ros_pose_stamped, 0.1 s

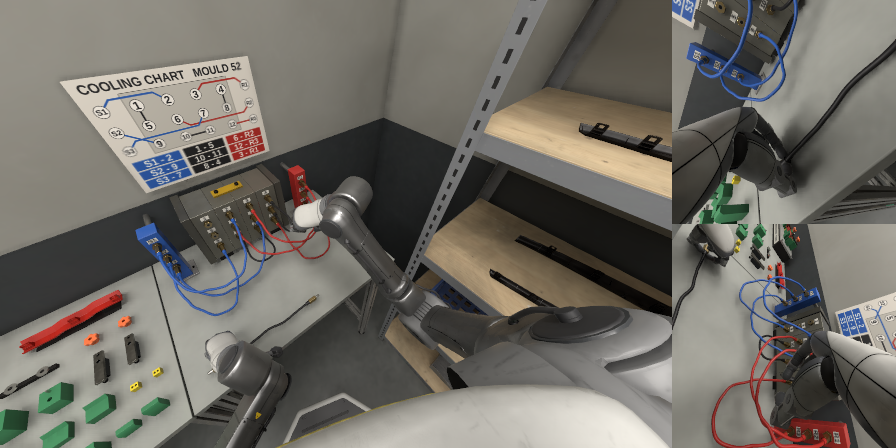R 587 -96 205, 45 -12 -88, 25 97 0, 9, tips 17 32 122, 18 69 124, 7 47 80, -11 43 71. L 366 216 6, -11 38 -92, -94 -35 -3, 0, tips 18 -39 122, 19 -64 124, 7 -47 80, -11 -44 71. Base. Camera 130 -25 712, 65 -22 -73, -32 -95 0
right_pose: {position: {x: 0.5874, y: -0.0961, z: 0.2049}, orientation: {x: 0.124, y: 0.962, z: -0.030, w: 0.240}}
right_gripper: {position: 0.0092}
right_thumb: {thumb_x: 0.0167, thumb_y: 0.0324, thumb_z: 0.1219}
right_index: {index_x: 0.0182, index_y: 0.0690, index_z: 0.1235}
right_middle: {middle_x: 0.0068, middle_y: 0.0466, middle_z: 0.0795}
right_ring: {ring_x: -0.0110, ring_y: 0.0430, ring_z: 0.0711}
left_pose: {position: {x: 0.3664, y: 0.2161, z: 0.0057}, orientation: {x: -0.806, y: 0.556, z: 0.157, w: 0.126}}
left_gripper: {position: 0.0000}
left_thumb: {thumb_x: 0.0178, thumb_y: -0.0392, thumb_z: 0.1223}
left_index: {index_x: 0.0189, index_y: -0.0638, index_z: 0.1236}
left_middle: {middle_x: 0.0066, middle_y: -0.0468, middle_z: 0.0799}
left_ring: {ring_x: -0.0107, ring_y: -0.0437, ring_z: 0.0715}
base: {forward: 0.0000, left: 0.0000, turn_left: 0.000}

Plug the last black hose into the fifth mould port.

right_pose: {position: {x: 0.5875, y: -0.0961, z: 0.2049}, orientation: {x: 0.124, y: 0.962, z: -0.030, w: 0.240}}
right_thumb: {thumb_x: 0.0167, thumb_y: 0.0319, thumb_z: 0.1216}
right_index: {index_x: 0.0184, index_y: 0.0687, index_z: 0.1232}
right_middle: {middle_x: 0.0067, middle_y: 0.0467, middle_z: 0.0792}
right_ring: {ring_x: -0.0110, ring_y: 0.0430, ring_z: 0.0712}
left_pose: {position: {x: 0.3661, y: 0.2163, z: 0.0047}, orientation: {x: -0.806, y: 0.556, z: 0.158, w: 0.126}}
left_thumb: {thumb_x: 0.0178, thumb_y: -0.0466, thumb_z: 0.1194}
left_index: {index_x: 0.0196, index_y: -0.0556, index_z: 0.1198}
left_middle: {middle_x: 0.0066, middle_y: -0.0468, middle_z: 0.0768}
left_ring: {ring_x: -0.0107, ring_y: -0.0437, ring_z: 0.0685}
base: {forward: -0.0001, left: 0.0000, turn_left: 0.000}
